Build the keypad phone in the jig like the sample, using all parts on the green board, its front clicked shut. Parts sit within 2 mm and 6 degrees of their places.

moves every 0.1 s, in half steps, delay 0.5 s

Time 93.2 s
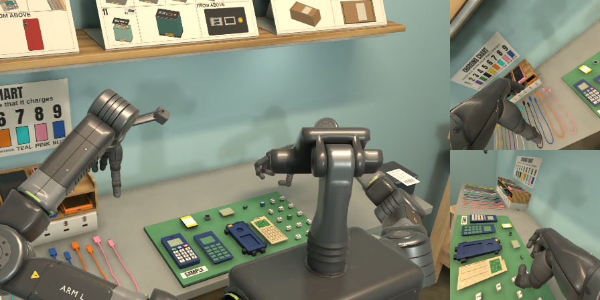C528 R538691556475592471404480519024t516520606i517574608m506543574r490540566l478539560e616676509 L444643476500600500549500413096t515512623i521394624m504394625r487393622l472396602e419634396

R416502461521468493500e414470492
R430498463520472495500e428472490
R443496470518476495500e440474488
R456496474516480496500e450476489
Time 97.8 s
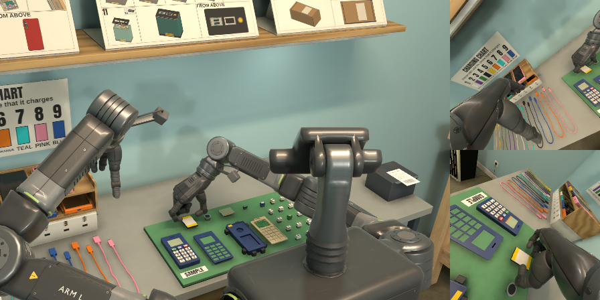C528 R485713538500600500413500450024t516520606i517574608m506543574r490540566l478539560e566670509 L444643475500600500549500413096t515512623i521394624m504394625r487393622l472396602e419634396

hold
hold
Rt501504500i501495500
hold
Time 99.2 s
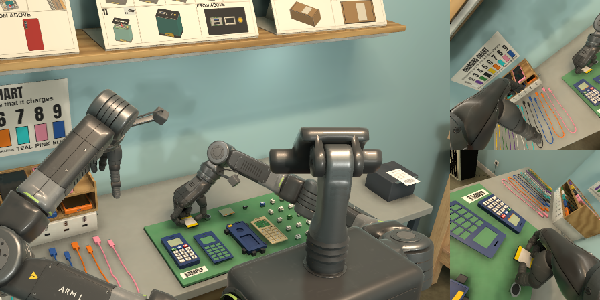C528 R485715538500600500413500450018t517523606i517568608m506543574r490540566l478539560e567672509 L444643475500600500549500413096t515512623i521394624m504394625r487393622l472396602e419634396

R551454479500500498500m500500497r500500497l500500498
R572466468499500496500
R585480462497500496500m500500497r500501498l500501498
R587492461497500496500
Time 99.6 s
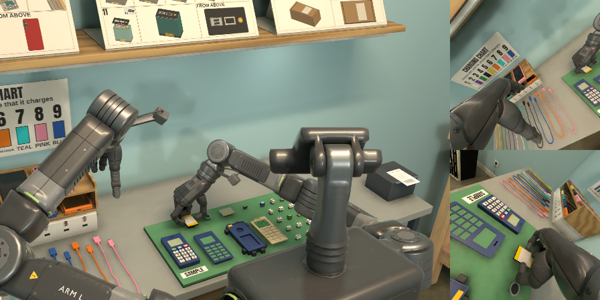C528 R485714538500600500413500450017t517524607i517568608m506543571r490540563l479540557e567672509 L444644475500600500549500413096t515512623i521394624m504394625r487393622l472396602e419634396

R587498461497500496500
R587498459499500494500m500501498r499501499l500501499
R587500459e588502494
R587506459497500494500
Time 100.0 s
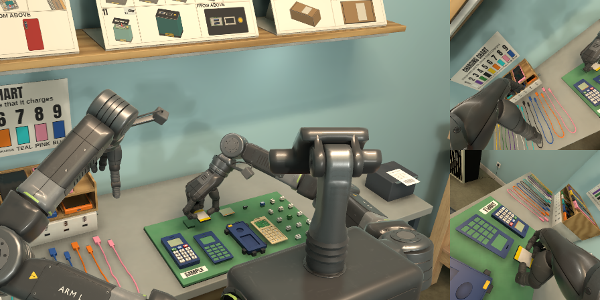C528 R496706533502600501413502450017t517524607i517568608m506544567r490540560l479540554e579671513 L444643475500600500549500413096t515512623i521394624m504394625r487393622l472396602e419634396

R576516467r500501499
R557528474497500496500
R536528483
hold
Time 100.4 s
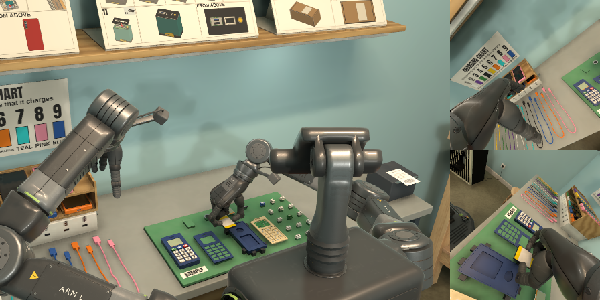C528 R514706526505600500413504450017t517524607i517568608m506544565r490541558l479541553e598674513 L444643476500600500549500413096t515512623i521394624m504394625r487393622l472396602e419634396

hold
hold
hold
hold
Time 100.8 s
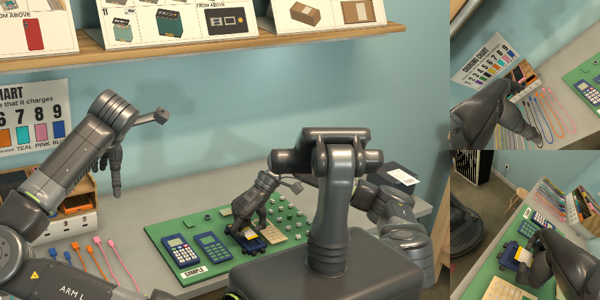C528 R528710519507600499413506450017t517524607i517568608m506545564r490542557l478541552e614675510 L444643475500600500549500413096t515512623i521394624m504394625r487393622l472396602e419634396

hold
hold
R500498500
hold
hold
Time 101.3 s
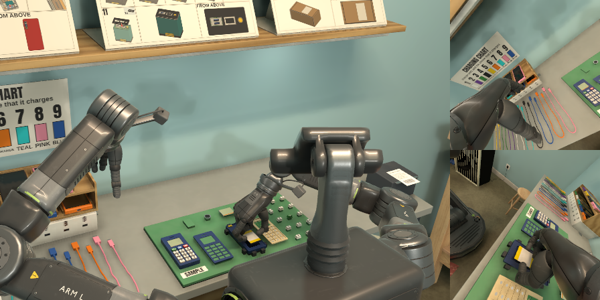C528 R528711519507600499414506450017t517524607i517568608m506545564r490542557l478541552e616676510 L444643476500600500549500413096t515512623i521394624m504394625r487393622l472396602e419634396

hold
R499504496498500500500
R499510496
R499510496498500498500
R500506498
hold
R498500500500500502500
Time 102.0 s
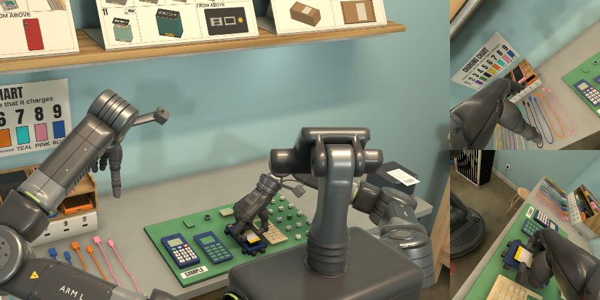C528 R528711519507600499414506450017t517524607i517568608m506545564r490542557l478541552e615676510 L444643476500600500549500413096t515512623i521394624m504394625r487393622l472396602e419634396

R500500500501500506500
R502500500502500512500
hold
hold
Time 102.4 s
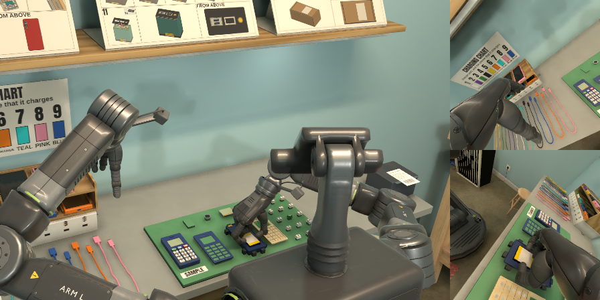C528 R528713519508600497414506450017t517524607i517568608m506545564r490542557l478541552e615677510 L444643476500600500549500413096t515512623i521394624m504394625r487393622l472396602e419634396

R500498498
hold
hold
Rt500502498i501496499
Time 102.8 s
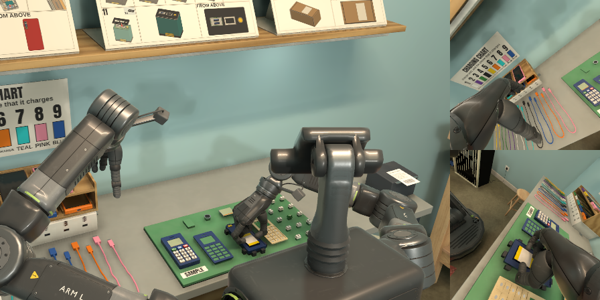C528 R528714519504600498413502450017t517524607i517568608m506545564r490542557l478541552e616677509 L444643476500600500549500413096t515512623i521394624m504394625r487393622l472396602e419634396

Rt500501500i500499500
Rt500499500i500501500
Rt500498500
Ri500502500
Rt500499500
hold
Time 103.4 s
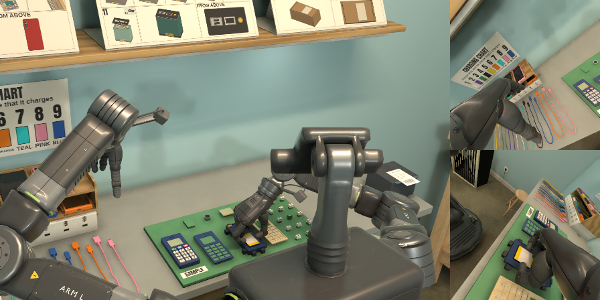C528 R528714519502600498413501450017t517524607i517568608m506545564r490542557l478541552e617678509 L444643476500600500549500413096t515512623i521394624m504394625r487393622l472396602e419634396

R500488498
R498478500
R486464512i500502500m500500501r500500501l500500501
R469460527500500502500t500501500i500501500m500499505r500499504l501498503
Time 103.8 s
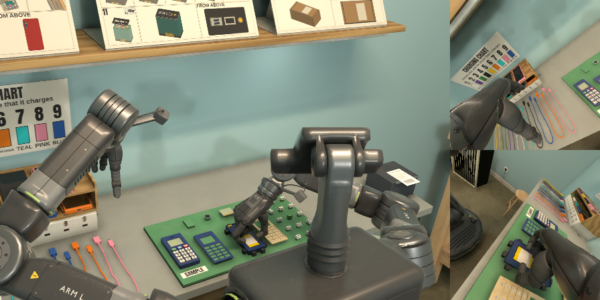C528 R528714519502600498413501450020t517522607i517569608m506545564r490542557l478541552e617678509 L444643476500600500549500413096t515512623i521394624m504394625r487393622l472396602e419634396

R450468544m500500506
R435484558502500502500m500500506l501498503
R426494565m500500505r500500502l500499503e407480517
R426498565m500499504r500500502l500500502
R428500565502500502500r500500502l500500502
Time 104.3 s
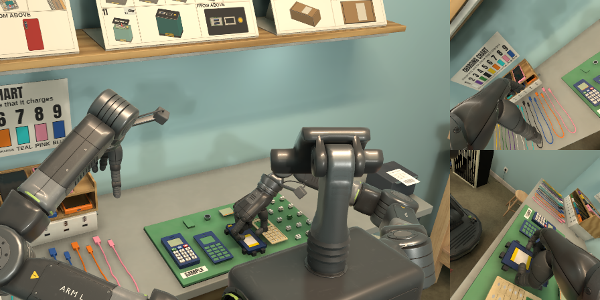C528 R527710520502600498413501450020t517522607i517571608m506545564r490542558l478541552e615676510 L444643476500600500549500413096t515512623i521394624m504394625r487393622l472396602e419634396

R432506562r500500502l500500502
R445524550505500503500r500500502
R460540534r500500502
R482534517l500500501
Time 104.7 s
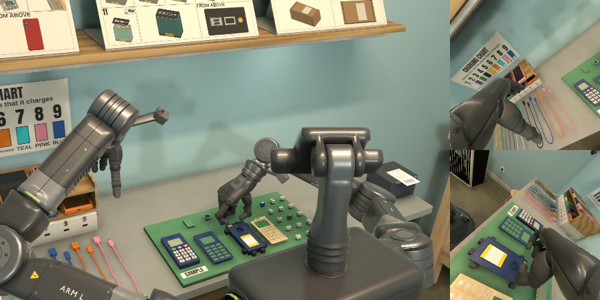C528 R514706531501600498414500450019t517523607i517571608m506544571r490541562l479539556e600674513 L444644476500600500549500413096t515512623i521394624m504394625r487393622l472396602e419634396

R497514507
hold
hold
hold
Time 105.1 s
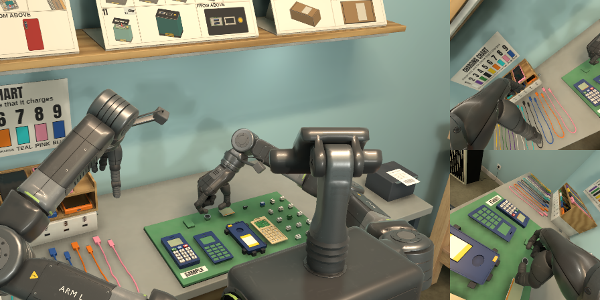C528 R500708543500600499414500450019t517523607i517571608m506543574r490541564l479539559e580670513 L444643475500600500549500413096t515512623i521394624m504394625r487393622l472396602e419634396

hold
Rt500503500i500498500
R502502500t500504499i501495499l501501499
R502506500t500502500i500498500l501500500
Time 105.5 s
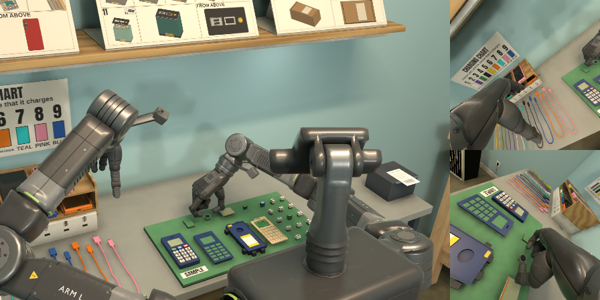C528 R498713546500600500414500450019t517523607i517571608m506543574r490541565l478539560e576671512 L444643475500600500549500413096t515512623i521394624m504394625r487393622l472396602e419634396

R502508498t500501499i500497499
R502508498t500506498i501493497m500500498r500500498l500500498
R502508498t500501500i500499500m500500501r500499501l500501500
Rt500503499i500496499m500500499r500500499l500500499
Rt500498501i499503502m500500502r500500501l500500501
Rr500500501
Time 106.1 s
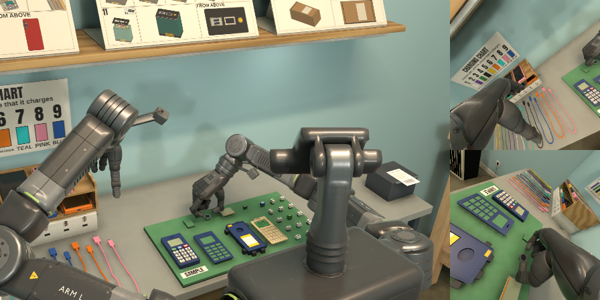C528 R498714546500600500414500450014t517526606i518568607m506543574r490541565l479539559e576671512 L444643475500600500549500413096t515512623i521394624m504394625r487393622l472396602e419634396

Rl500500501
hold
Rt500504500i501495500
hold
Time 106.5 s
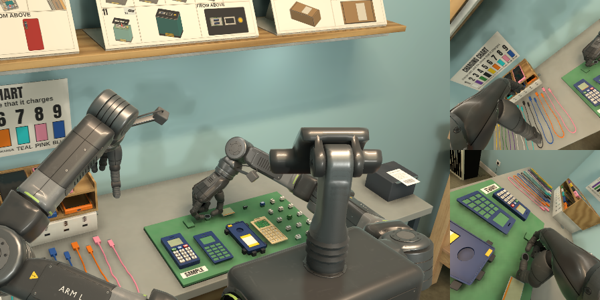C528 R498716546500600500414500450010t517529606i518565607m506543573r490540565l479539559e576672512 L444643475500600500549500413096t515512623i521394624m504394625r487393622l472396602e419634396

Rt500504500i501495500
Rt500503500i500495500
Rt500498500i500499500
Rt500500499i500497498m500500498r500500498l500500499
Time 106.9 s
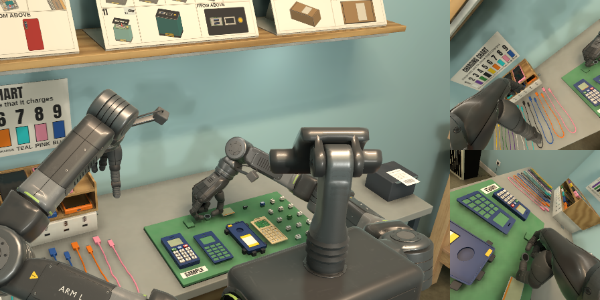C528 R498716546500600500414500450012t517528606i517566608m506543575r490540566l478539559e576672512 L444643475500600500549500413096t515512623i521394624m504394625r487393622l472396602e419634396

Rt501502498i501497497m500500497r500500497l501500497
Rt501504498i501495498m500500497
R502494500i501496499m500500497r500500497
R502484498m500500497r500500497l501500498
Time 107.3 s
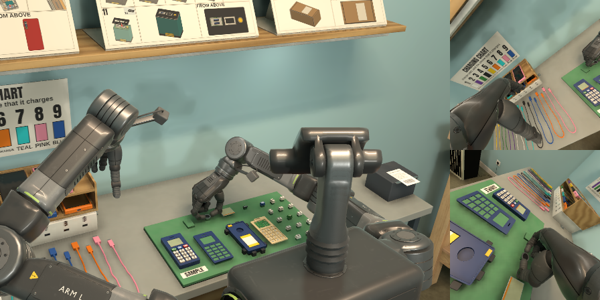C528 R498715546500600500414500450006t517531607i518562609m506543575r490540566l478539559e575672512 L444643475500600500549500413096t515512623i521394624m504394625r487393622l472396602e419634396

R509466493498500500500t499503499m500500497l500500498
R526446484498500498500i500495498m500500497r500500497l500500498
R546448471495500497500
R565470458491500495500i501495497m500500497r500501498l500501498e576502509
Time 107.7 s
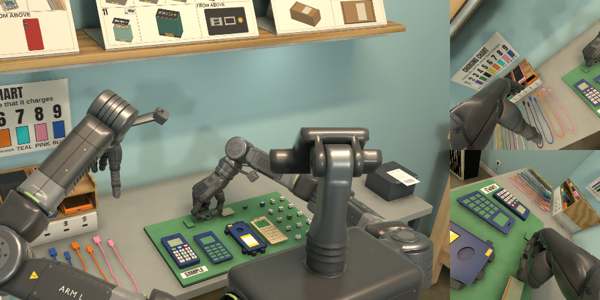C528 R498715546500600500414500450006t518531606i518561608m506543572r490540563l479539557e575672512 L444643475500600500549500413096t515512623i521394624m504394625r487393622l472396602e419634396

R576492451489500495500
R580500448489500493500
R570510454489500495500t500503498m500501499r499501499l500501499
R552532464491500495500
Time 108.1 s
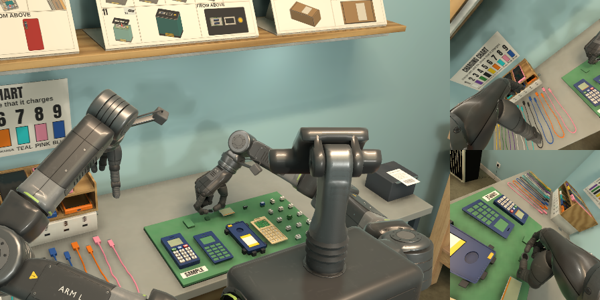C528 R501708544501600499414500450006t518531607i518561608m506543568r490540560l479539555e578670513 L444644475500600500549500413096t515512623i521394624m504394625r487393622l472396602e419634396

R531536477493500497500
R513522490r500501499
R504504497
hold
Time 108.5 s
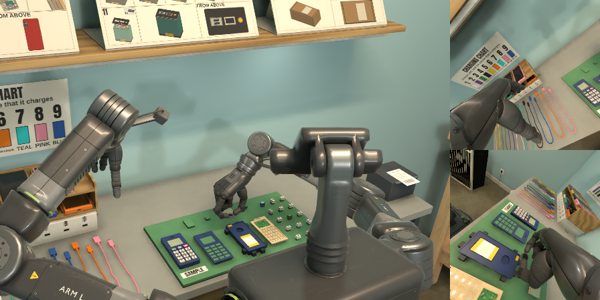C528 R516706534504600493413500450006t518531607i518561608m506543565r490541559l479540553e595672514 L444643475500600500549500413096t515512623i521394624m504394625r487393622l472396602e419634396

hold
hold
R500502498503498495500
R500508498507498491500
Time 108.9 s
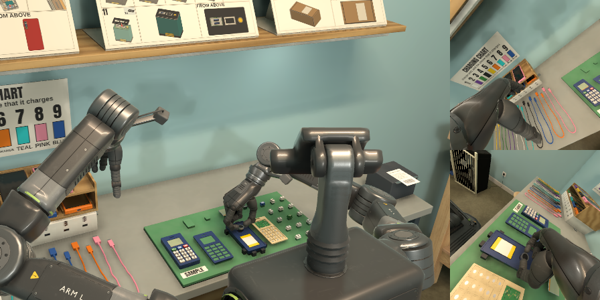C528 R521712531506599489413500450007t518531607i518561608m506544565r490542558l478541552e603676512 L444643476500600500549500413096t515512623i521394624m504394625r487393622l472396602e419635396

R500508498
R500506498
hold
R502500500502500502500
R502500500511500507500
R502500498522500511500
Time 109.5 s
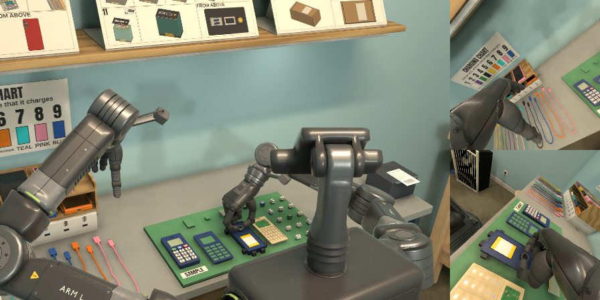C528 R521713530509599491414503449007t518531607i518561608m506544565r490542558l478541552e602676512 L444643476500600500549500413096t515512623i521394624m504394625r487393622l472396602e419634396

R501498496518500510500
hold
hold
hold
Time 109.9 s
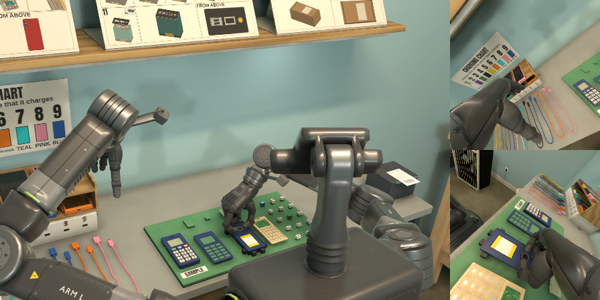C528 R521714531510599493414505449007t518531607i518561608m506544565r490542558l478541552e602676512 L444643476500600500549500413096t515512623i521394624m504394625r487393622l472396602e419634396

R502498500
Ri500496499
hold
hold
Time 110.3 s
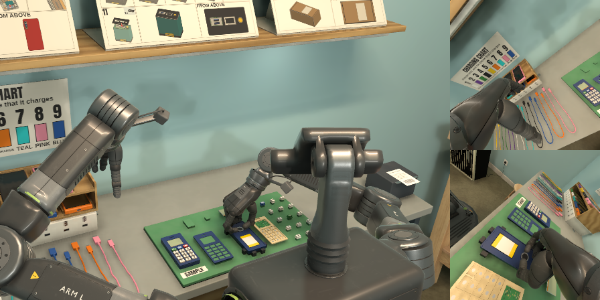C528 R521714531504600503414505450007t518531607i518561608m506544565r490542558l478541552e606677512 L444643475500600500549500413096t515512623i521394624m504394625r487393622l472396602e419634396

Rt500502499i501498499
Rt500499500i501500500
Ri500501500
Rt500498500i500502500
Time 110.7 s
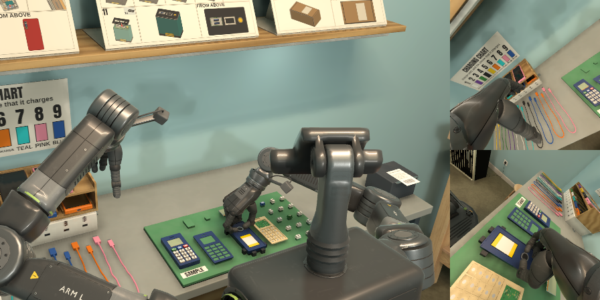C528 R521714531504600502414505450007t518531607i518561608m506544565r490542558l478541552e606677512 L444643476500600500549500413096t515512623i521394624m504394625r487393622l472396602e419635396

Ri499503500
hold
hold
hold
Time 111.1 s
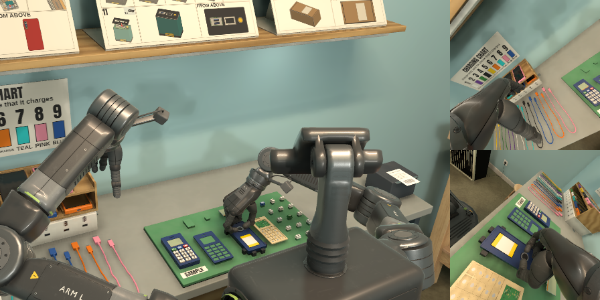C528 R521714531504600502414505450007t518531607i519561608m506544565r490542558l478541552e606677512 L444643476500600500549500413096t515512623i521394624m504394625r487393622l472396602e419634396

R500494498i500501500
R500482498
R504470501502510502500i500501500m500500501r500500501l500500501
R509464507502526502500m500499505r500498503l501498503e526480500
R518468516500550502500m500500506r500497504
R526474525500572502500m500500506r500497504l501498503
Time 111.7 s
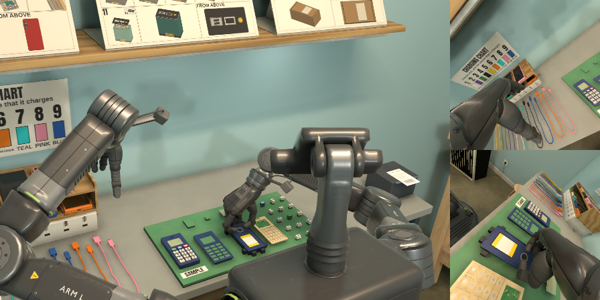C528 R521714531504600502414505450010t518529607i518563608m506544565r490542558l478541552e606677512 L444643476500600500549500413096t515512623i521394624m504394625r487393622l472396602e419634396

R531484530501586504500m500500505r500499503l500499503
R531492530501590504500l500500502
R531498530501592504500r500500502l500500502
R529498530501590504500r500500502
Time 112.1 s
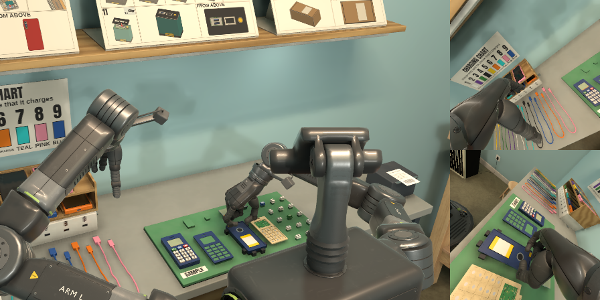C528 R522709532504600503408505460010t518529607i518565608m506543568r490541560l479540554e608675512 L444643476500600500549500413096t515512623i521394624m504394625r487393622l472396602e419634396

R529502530501590504500l500500502
R529508530501592504500r500501501
R526522525500580502500r500501501e500506498
R519536518500560502500r500501501e496512499
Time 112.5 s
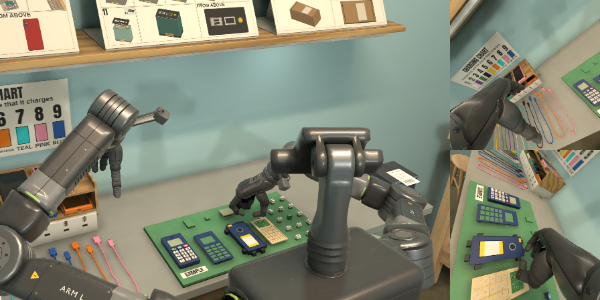C528 R528706538503600501402503519010t518529607i518565608m506543574r490539563l479539557e620672509 L444643476500600500549500413096t515512623i521394624m504394625r487393622l472396602e419634396

R512536510500538502500e494512499
R507520503500518500500
R502502500
hold
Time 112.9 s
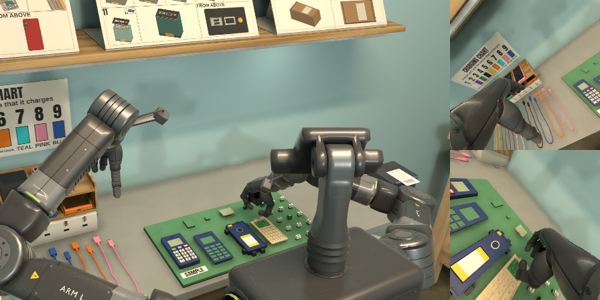C528 R533707545500600500432500573010t518529607i518565608m506543574r490539565l478539559e625672507 L444643476500600500549500413096t515512623i521394624m504394625r487393622l472396602e419634396

hold
hold
R500500498t500502499i500499499
R500502498t500505498i501496498m500500499r500500499l501501499
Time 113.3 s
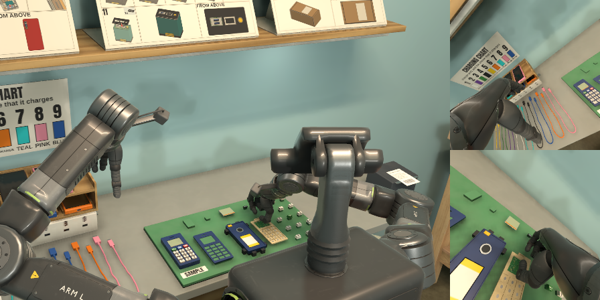C528 R536713547500600500450500587010t518529607i518565608m506543574r490540566l478539559e625674507 L444643476500600500549500413096t515512623i521394624m504394625r487393622l472396602e419634396

R500506498t500501499i500499500m500500501r500500501l501500500
R502510498t500503498i500497499m500500499r500500499l500500499
R502510498t500506498i500495498m500500497r500500497l500500497
R502508500t500500501i500500501m500500501r500500501l500500501
Rt500499501i500500501m500500501r500500501l500500501
Rt499496502i499503502m500500502
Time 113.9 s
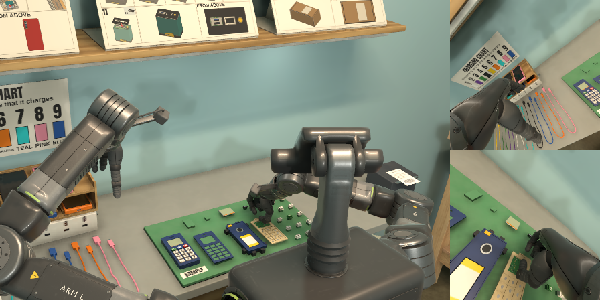C528 R535714547500600500450500587008t518530606i518564607m506543574r490540566l479539559e625674507 L444643476500600500549500413096t515512623i521394624m504394625r487393622l472396602e419634396

hold
hold
Rt500504500i501495500
hold
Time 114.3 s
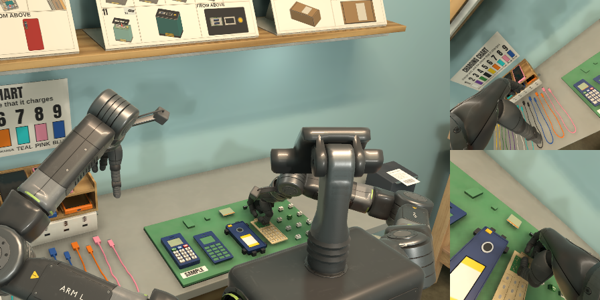C528 R535716547500600500450500587001t518535605i518560606m506543572r490540564l479539557e625675507 L444643476500600500549500413096t515512623i521394624m504394625r487393622l472396602e419634396

Rt500504500
Ri500495500
Rt500499499i500498499
Rt501501498i501496497m500500498r500500498l501501498
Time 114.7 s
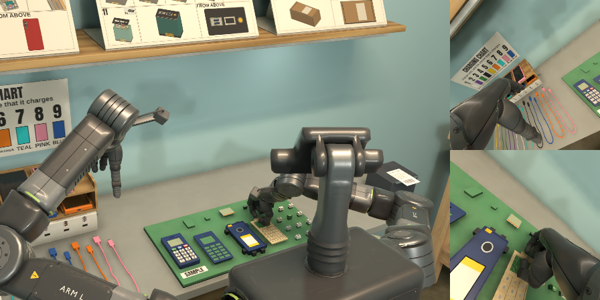C528 R535716547500600500450500587006t517532606i518562608m506543574r490540566l478539559e625675507 L444643476500600500549500413096t515512623i521394624m504394625r487393622l472396602e419634396

R500494498t501502498m500500497r500500497
R502486498t501504498i501496498m500500497l501500497
R491466493m500500497r500500497l500500498
R475444483498500502500i500496499m500500497r500500497l500500498
